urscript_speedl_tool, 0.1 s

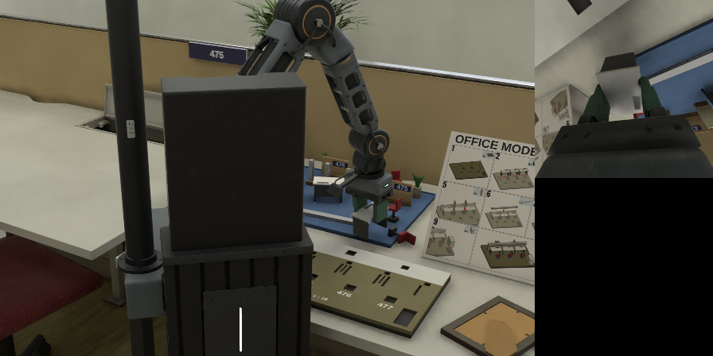R 245 733 1530, 8 99 8, -68 0 73, 47. Base. Camera 812, 0 39 92, 100 0 0

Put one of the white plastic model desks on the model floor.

speedl(in_tool([0.046, -0.062, -0.129, 0.12, 0.12, 1.07]), a=5)
rq_move(154)
set_base([0.000, 0.000, 0.00])
